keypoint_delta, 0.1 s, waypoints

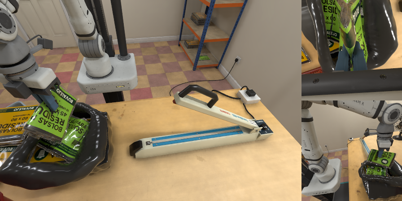R -286 310 262, 0 100 1, 99 0 -17, 5. Camera 605, 0 74 67, 100 0 0

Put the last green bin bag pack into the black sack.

R500579500495500499504500500
